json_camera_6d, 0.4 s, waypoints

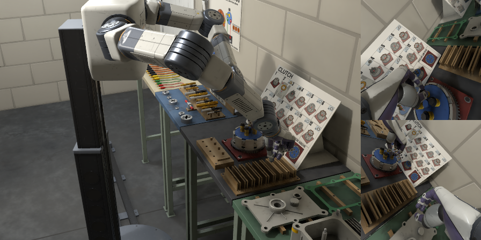R 309 120 1317, 2 89 46, 72 -33 60, 10, tips 15 34 124, 23 59 125, 6 59 126, -10 40 66, -21 39 59. L 301 20 1605, 2 88 47, -98 -7 17, 0, tips 20 -38 123, 17 -57 125, 7 -43 68, -10 -40 61, -22 -40 55. Base. Camera 1746, -2 -89 -46
{"right": {"position": [0.309, 0.120, 1.317], "rotation": [-0.689, -0.323, 0.649, 0.725, -0.335, 0.602], "gripper": 0.010, "thumb": [0.015, 0.034, 0.124], "index": [0.023, 0.059, 0.125], "middle": [0.006, 0.059, 0.126], "ring": [-0.010, 0.040, 0.066], "little": [-0.021, 0.039, 0.059]}, "left": {"position": [0.301, 0.020, 1.605], "rotation": [-0.187, 0.469, -0.863, -0.982, -0.072, 0.174], "gripper": 0.000, "thumb": [0.020, -0.038, 0.123], "index": [0.017, -0.057, 0.125], "middle": [0.007, -0.043, 0.068], "ring": [-0.010, -0.040, 0.061], "little": [-0.022, -0.040, 0.055]}, "base": [0.000, 0.000, 0.000]}

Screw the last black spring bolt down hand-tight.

{"right": {"position": [0.309, 0.119, 1.318], "rotation": [-0.689, -0.321, 0.650, 0.724, -0.341, 0.599], "gripper": 0.010, "thumb": [0.015, 0.035, 0.124], "index": [0.023, 0.059, 0.125], "middle": [0.006, 0.059, 0.126], "ring": [-0.010, 0.040, 0.066], "little": [-0.021, 0.039, 0.059]}, "left": {"position": [0.301, 0.018, 1.607], "rotation": [-0.185, 0.475, -0.860, -0.982, -0.067, 0.174], "gripper": 0.013, "thumb": [0.015, -0.027, 0.124], "index": [0.015, -0.066, 0.125], "middle": [0.007, -0.043, 0.074], "ring": [-0.009, -0.041, 0.065], "little": [-0.022, -0.039, 0.059]}, "base": [0.000, 0.000, 0.000]}
